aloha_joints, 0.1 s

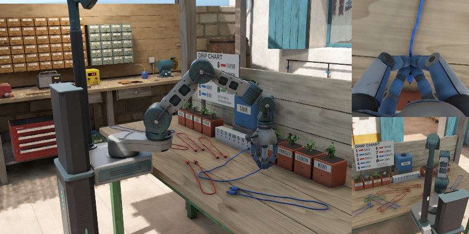R joints 45 -12 36 90 0 54 -84, 546 -352 895, 0 0 -100, 62 78 0, 5, tips 0 -11 158, 11 0 159, 0 13 160, -12 0 160. Torso joints 593. Base. Camera -435 -1427 1466, 45 86 -24, 88 -48 -3
[0.777, -0.209, 0.632, 1.566, 0.004, 0.946, -1.469, 0.03, 0.000, -0.011, 0.158, 0.011, 0.000, 0.159, 0.000, 0.013, 0.160, -0.012, 0.000, 0.160, 0.593, 0.000, 0.000, 0.000]

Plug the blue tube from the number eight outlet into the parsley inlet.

[0.778, -0.206, 0.604, 1.573, -0.011, 0.956, -1.453, 0.00, 0.000, -0.006, 0.156, 0.003, 0.000, 0.155, 0.000, 0.003, 0.155, -0.002, 0.000, 0.154, 0.593, 0.000, 0.000, 0.000]
